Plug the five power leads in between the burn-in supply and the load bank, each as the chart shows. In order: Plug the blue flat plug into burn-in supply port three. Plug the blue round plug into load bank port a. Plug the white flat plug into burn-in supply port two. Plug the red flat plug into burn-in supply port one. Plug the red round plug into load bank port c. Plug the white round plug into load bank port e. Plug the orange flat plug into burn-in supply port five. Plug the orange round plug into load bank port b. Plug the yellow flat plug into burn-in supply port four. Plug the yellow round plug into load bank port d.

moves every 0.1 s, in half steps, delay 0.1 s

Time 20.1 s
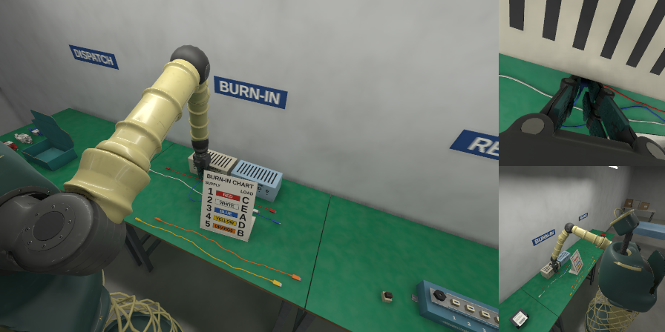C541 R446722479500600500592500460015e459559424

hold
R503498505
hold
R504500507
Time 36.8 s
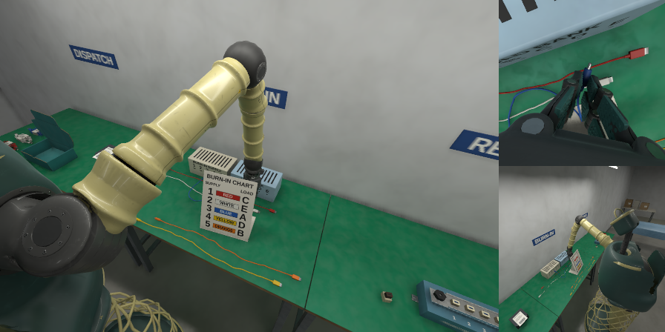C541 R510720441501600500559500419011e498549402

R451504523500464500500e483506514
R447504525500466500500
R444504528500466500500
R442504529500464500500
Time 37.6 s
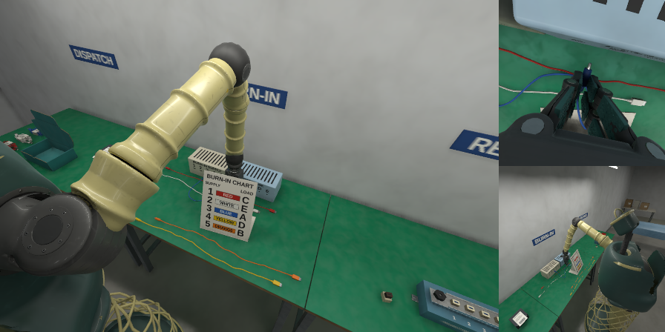C541 R489723453500600500590500456011e489553410

R488502508
hold
hold
R505500511
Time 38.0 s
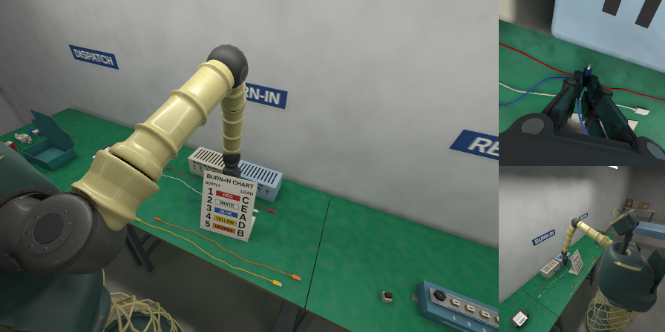C541 R487723455500600500592500460011e488554411

R509500521
R508500519
R505498511
R502498506
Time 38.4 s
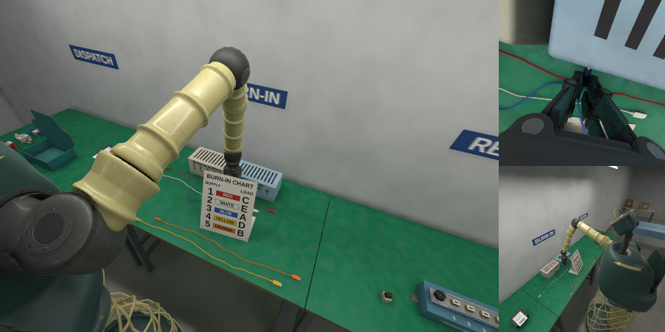C541 R489724458500600500592500460011e489555410

hold
hold
hold
hold
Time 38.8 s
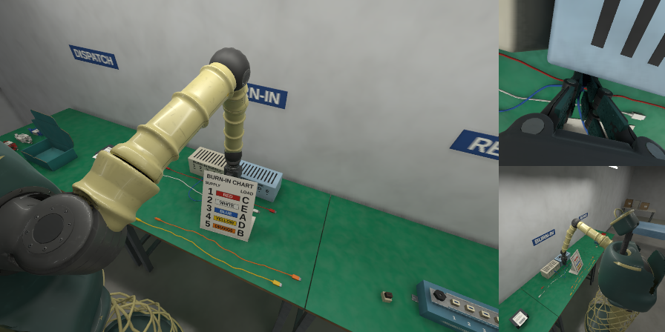C541 R489723459500600500592500460011e489555410

R501500502
R502500503
R502500506
R503500508
R504500509
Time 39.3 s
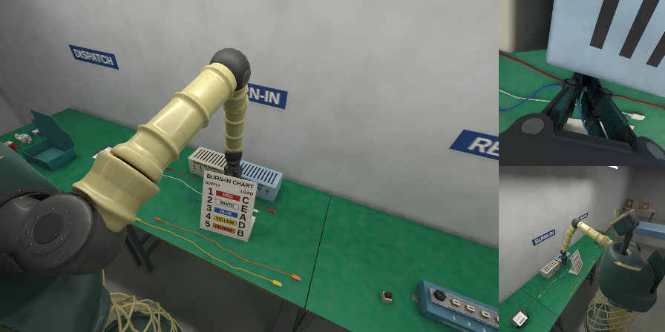C541 R489723459500600500592500460011e490556410

R505502511
R506502516
R500502500500500500500
R498502497
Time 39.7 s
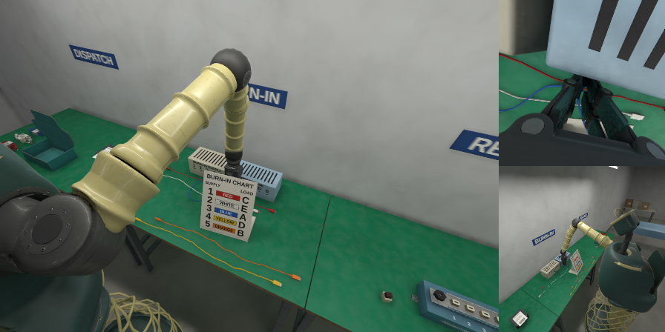C541 R490723460500600500592500460011e490556410

R497502495500500500500
hold
hold
hold
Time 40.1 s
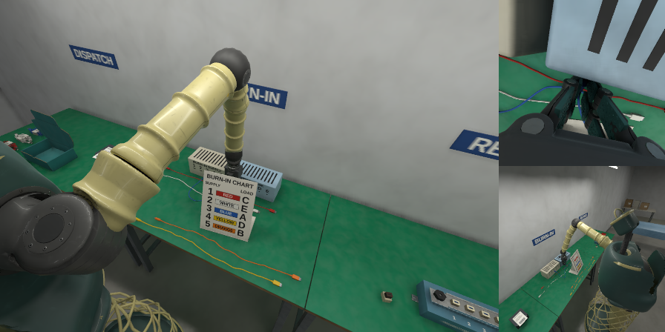C541 R490723460500600501592500460011e490556410

hold
R497500499
R498500501500500500500
R501500504
R502500506
R502500511
R503500512
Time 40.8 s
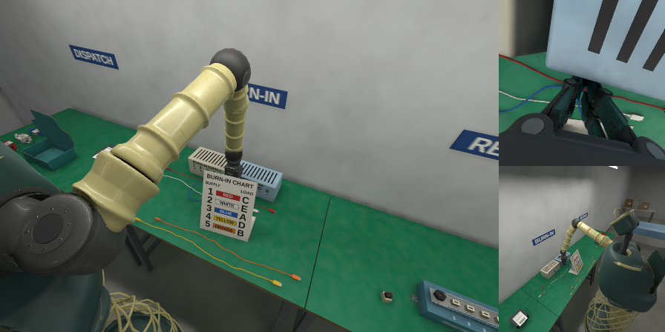C541 R490723460500600500592500460011e490556410

R503500512
R504500514
R504500514
hold
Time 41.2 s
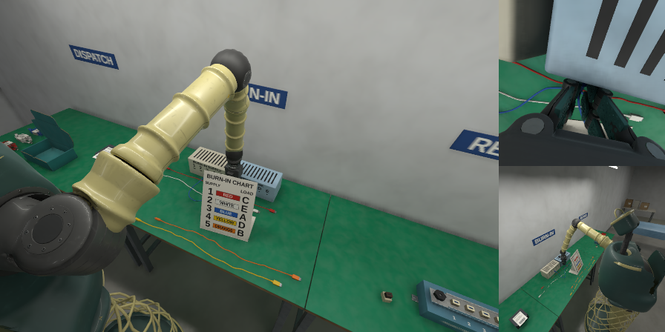C541 R490723461500600500592500460011e490557410

R502500511
R503500512
hold
hold
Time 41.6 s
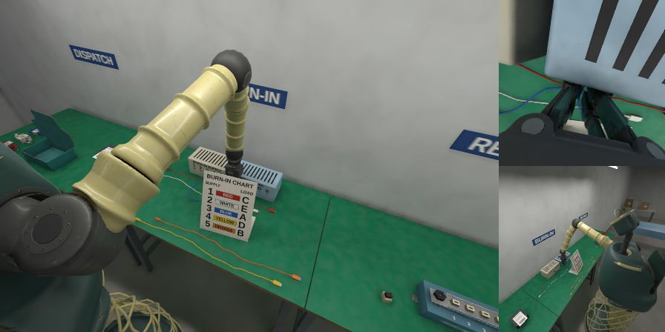C541 R490723461500600499592500460011e491557410

hold
R501502509
R501502504
R498502501
R497502499
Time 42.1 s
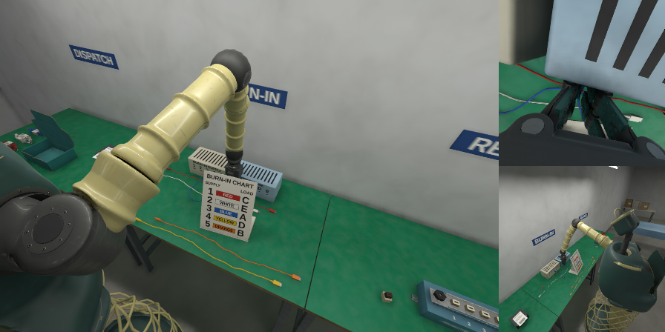C541 R490723461500600500592500460011e490556410

hold
R497500499
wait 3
R498500504
R501500509
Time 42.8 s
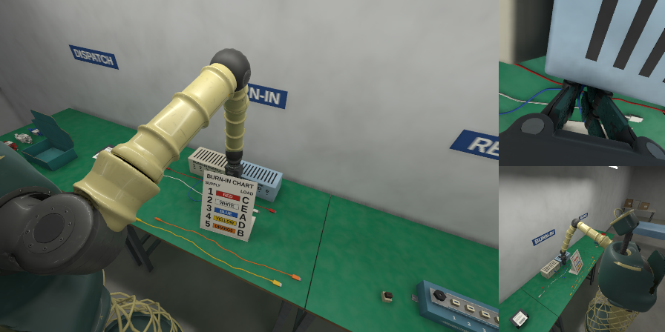C541 R490723461500600500592500460011e490556411

R502500513
R504500517
R505502518
hold
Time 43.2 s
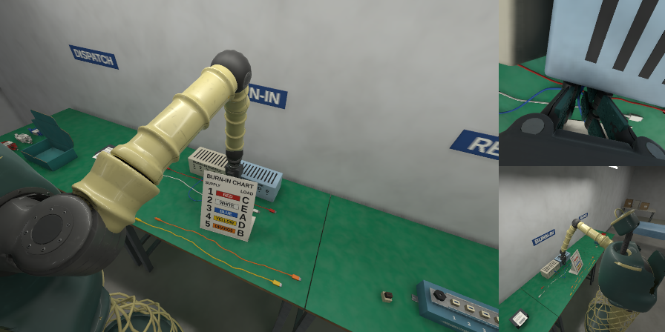C541 R490723461500600499591500460011e491557410

hold
R501502509
R497502502
R494502499
R493500497
